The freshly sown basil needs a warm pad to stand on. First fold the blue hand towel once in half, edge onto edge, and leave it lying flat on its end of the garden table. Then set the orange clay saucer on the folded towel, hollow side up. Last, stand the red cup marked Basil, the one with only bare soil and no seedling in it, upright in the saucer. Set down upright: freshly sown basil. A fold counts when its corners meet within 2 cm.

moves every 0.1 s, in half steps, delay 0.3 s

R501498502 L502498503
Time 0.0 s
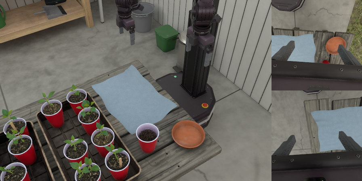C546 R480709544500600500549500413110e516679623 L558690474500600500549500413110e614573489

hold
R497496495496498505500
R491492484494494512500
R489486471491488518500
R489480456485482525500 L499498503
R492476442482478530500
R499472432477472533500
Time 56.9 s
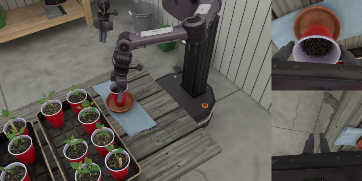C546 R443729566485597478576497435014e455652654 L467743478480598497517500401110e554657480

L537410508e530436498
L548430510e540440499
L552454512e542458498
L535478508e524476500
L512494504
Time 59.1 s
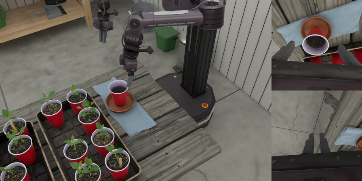C546 R443729566485597478576497435014e455652654 L480720480480598497517500401110e567641478

done
